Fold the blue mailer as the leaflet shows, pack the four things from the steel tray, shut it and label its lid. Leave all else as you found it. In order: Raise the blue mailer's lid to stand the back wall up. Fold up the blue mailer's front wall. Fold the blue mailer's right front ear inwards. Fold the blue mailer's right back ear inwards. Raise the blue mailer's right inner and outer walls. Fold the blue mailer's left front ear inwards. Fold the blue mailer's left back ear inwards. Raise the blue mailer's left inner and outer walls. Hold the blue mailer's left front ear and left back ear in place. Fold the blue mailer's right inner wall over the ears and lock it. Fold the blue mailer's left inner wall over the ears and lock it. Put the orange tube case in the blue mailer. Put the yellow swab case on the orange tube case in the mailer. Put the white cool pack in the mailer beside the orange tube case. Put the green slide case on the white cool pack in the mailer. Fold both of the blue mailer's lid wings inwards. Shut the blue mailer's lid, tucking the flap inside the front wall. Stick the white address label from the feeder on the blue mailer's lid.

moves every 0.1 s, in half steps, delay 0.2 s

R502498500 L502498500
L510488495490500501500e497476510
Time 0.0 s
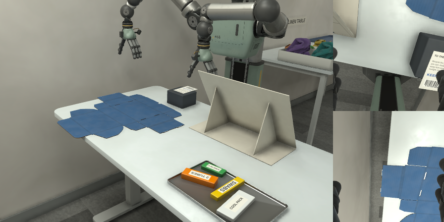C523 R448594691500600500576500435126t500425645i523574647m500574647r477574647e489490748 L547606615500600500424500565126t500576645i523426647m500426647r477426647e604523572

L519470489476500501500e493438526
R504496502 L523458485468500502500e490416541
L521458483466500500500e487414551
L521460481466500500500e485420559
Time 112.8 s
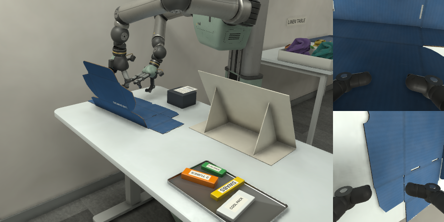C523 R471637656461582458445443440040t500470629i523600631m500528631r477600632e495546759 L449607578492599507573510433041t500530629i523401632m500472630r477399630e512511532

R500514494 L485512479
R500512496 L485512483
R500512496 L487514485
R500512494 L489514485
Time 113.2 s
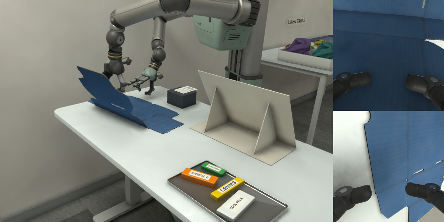C523 R470641655461582458445443440040t500470629i523600631m500528631r477600632e494548757 L445610573492599507573510433041t500530629i523401632m500472630r477399630e511512533

R500510494 L489514485
R500510496 L489512487
R502506498 L496506492
hold
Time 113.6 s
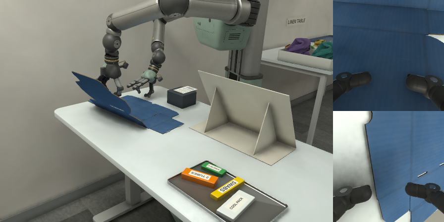C523 R470644654461582458445443440040t500470629i523600631m500528631r477600632e493550756 L442614570492599507573510433041t500530629i523401632m500472630r477399630e510514534

hold
hold
L502498498
R500500500 L500500496
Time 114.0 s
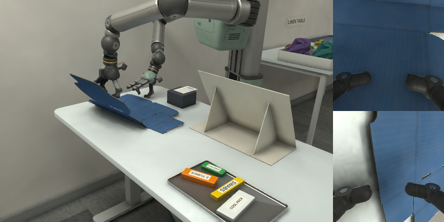C523 R469645654461582458445443440040t500471629i523600631m500528631r477600632e493551755 L441615569492599507573510433041t500530629i523401632m500472630r477399630e509515534

R500500498 L498502494500502500500
R498500498 L496504492
R498502498 L495506488
R498504498t500500501 L495508488
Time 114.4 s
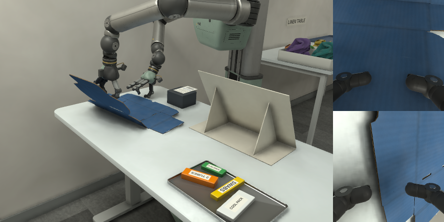C523 R469645654461582458445443440040t500471628i523600631m500528631r477600632e493551755 L441615568492599507573510432041t500530629i523401632m500472630r477399630e509515534

L495508488
R498504498498500502500t500499501 L497506490
hold
hold
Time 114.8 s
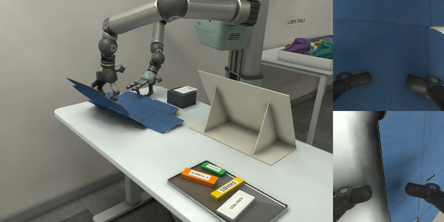C523 R469645653462582458444443439039t500471629i523600631m500528631r477600632e492551755 L439617566492599507573510432041t500530629i523401632m500472630r477399630e509517535

L502498498
hold
Rt500498501
hold
R494504494
R485504485
R477504477
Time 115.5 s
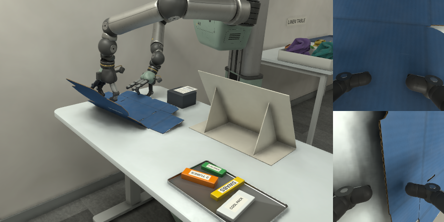C523 R469645653462582458445443439039t500471629i523600631m500528631r477600632e492551755 L439617565492599507573510432041t500530629i523401632m500472630r477399630e509517535

R475504479t500498501
R473504480496502502500
R471504478e481506479
R477504481
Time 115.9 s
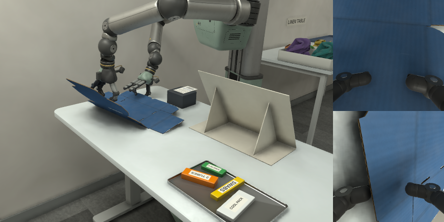C523 R465645650462582458445443439040t500470629i523600631m500528631r477600632e490552752 L439617565492599507573510432041t500530629i523401632m500472630r477399630e509517535

R489504489
hold
hold
L517492517
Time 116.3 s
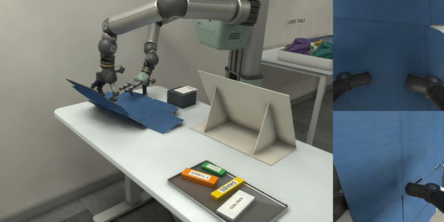C523 R460645647461582458444443440040t500470629i523600631m500528631r477600632e486553749 L439617565492599507573510432041t500530629i523401632m500472630r477399630e509517535

Rt500499501 L532488534
L536484542
Rt500500501 L536484540
L534486540
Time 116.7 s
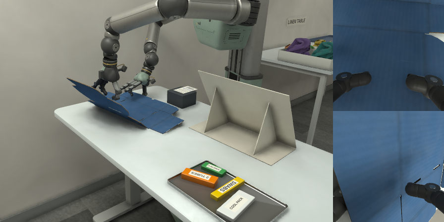C523 R460645646461582458444443440041t500470629i523600631m500528631r477600632e486553749 L442616569492599507573510432041t500530629i523401632m500472630r477399630e510516534

L536490542e500490502
R500504498t500500501 L541506546498500498500
L545524552496500494500
L547538555494500492500
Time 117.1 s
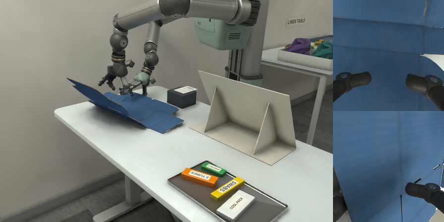C523 R460645647461582458444443440040t500470629i523600631m500528631r477600632e486553749 L449613579492599507573510432041t500530629i523401632m500472630r477399630e510514533

L545544554494500492500
L543548546494500492500
L536548536496500494500
L525548525e489526525
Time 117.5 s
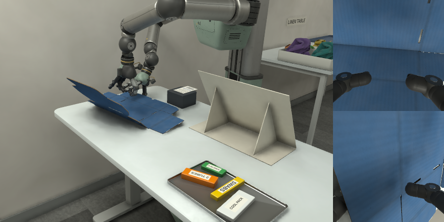C523 R460645646461582458444443440040t500470629i523600631m500528631r477600632e486553749 L459621590497600502573504432041t500530629i523401632m500472630r477399630e506518539

Re502504500 L517550515
L511548511
L507548512
L513554511
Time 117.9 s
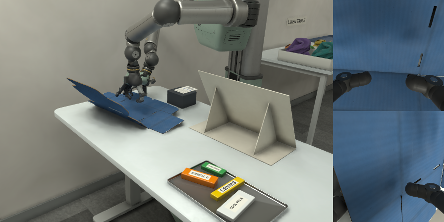C523 R460645647461582458444443440039t500471629i523600631m500528631r477600632e486553749 L465631596500600500573500432041t500530629i523401632m500472630r477399630e503524545

Rt500498500 L513546509
L510528505
hold
L502500500
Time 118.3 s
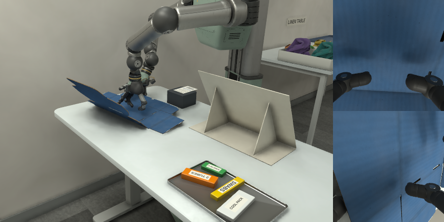C523 R460645646461582458444442440039t500471629i523600631m500528631r477600632e486553749 L467643599500600500573500432041t500530629i523401632m500472630r477399630e503532548

Rt500497501
hold
L502504500
L502508500
L502510498
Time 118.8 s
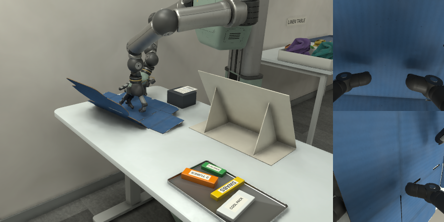C523 R460645646461582458444442440039t500471629i523600631m500528631r477600632e486553749 L467645600500600500573501432041t500530629i523401632m500472630r477399630e503533548

Rt500497501 L500510498
L500510498
L502510498
Rt500496501 L504510498
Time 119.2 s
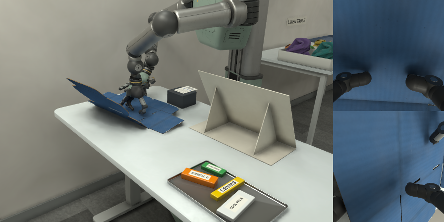C523 R460645646461582458444442440039t500471629i523600631m500528631r477600632e486553749 L467647600500600500573501432041t500530629i523401632m500472630r477399630e503534549

L502510498i500495495
L500510498i500495495
Lt500499500
Li500495495
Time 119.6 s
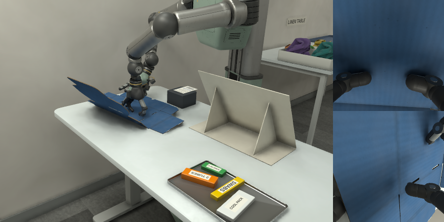C523 R460645646461582457444442440040t500470629i523600631m500528631r477600632e486553749 L467649600499600501573501432041t500530629i523399631m500472630r477399630e503536549

L502504498i500495495m500500501
hold
L502506498i500495495
L502510498t500499501i500498498
L502512498i500499499
Rt500497501 L502512498m500500502
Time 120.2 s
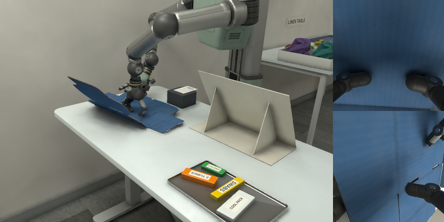C523 R460645646461582457444442440040t500470629i523600631m500528631r477600632e486553749 L467650600499600501573501432040t500530628i523396628m500472630r477399630e503536549

L502514498
Lt500499502i500499499
L502514496
Li500499499m500500503
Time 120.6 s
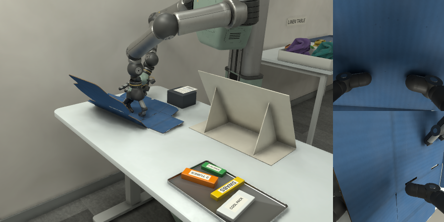C523 R460645646461581457444442440040t500470630i523600631m500528631r477600632e486553749 L467650600500600501573501432040t500530628i523397629m500472629r477399630e503537549

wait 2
Li500499499
L502518496t500499502m500499503
L502520496t500499503
L502522496i500499499
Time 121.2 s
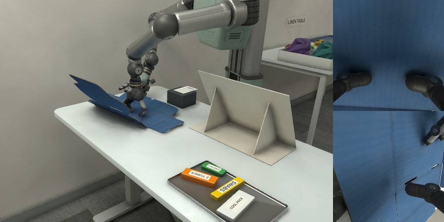C523 R460645646461582457444442441040t500470630i523600631m500528631r477600632e486553749 L467650600500600501573501432040t500530628i523398629m500472630r477399630e503537549

Lm500499504
Rt500498500 L502522496
hold
hold
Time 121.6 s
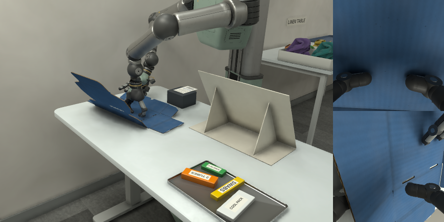C523 R460645646461582457444442440041t500469630i523600631m500528631r477600632e486553749 L467651600500600500573500432040t500530628i523398630m500472630r477399630e503537550

R506494500 Lm500498504
R506482500500498502500t500499500 L502522496t500499503
R500472496 L502524496
R494468492500500500500t500503498
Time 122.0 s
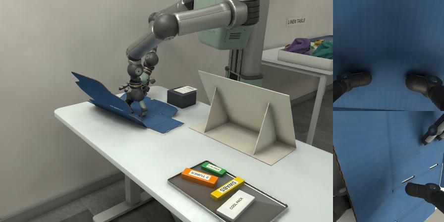C523 R460645646461582458444442440042t500468631i523600631m500528631r477600632e486553749 L467651600500600500573500432040t500530629i523398630m500472630r477399630e503538550

R489472491t500505498
R487476487t500506497
R487480483t500507497 Lt500499504
R485480479t500508496 L504524496500502500500m500497505
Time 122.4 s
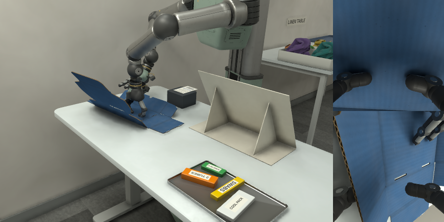C523 R459640645461581457445442440046t500464632i523600631m500528631r477600632e486551749 L466651600500600500573500432040t500530629i523398630m500472630r477399630e503538550

R483482477t500509496
R485486479t500509496
R491492486t500509497
Rt500508497
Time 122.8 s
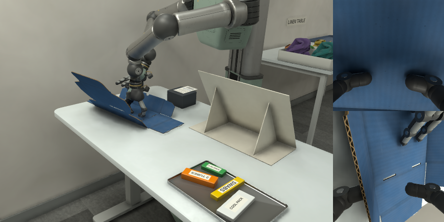C523 R456636642461581457445442440044t500466631i523600631m500528631r477600632e483551746 L466651600500600500573500432040t500530629i523398630m500472630r477399630e502538550

Rt500508497
Lm500496505
Rt500507497
Rt500507497
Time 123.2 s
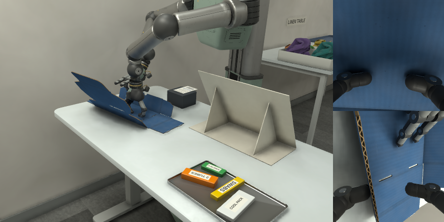C523 R455636641461582457445442440041t500469630i523600631m500528631r477600631e482551745 L466651600500600500574500432039t500529629i523398630m500472630r477399630e502538550

hold
Lt500500503
hold
Rt500505498
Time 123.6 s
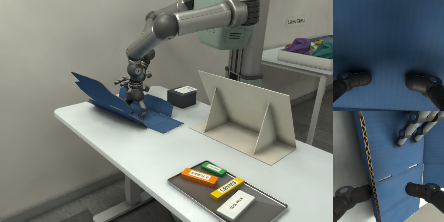C523 R455636641461582457445442440039t500471629i523600631m500528631r477600631e482551745 L466651600500600500574500432039t500529629i523398630m500472630r477399630e502538550

R492494492
R483490489500502500500 Lm500495505
R477490483t500504498
R475492479
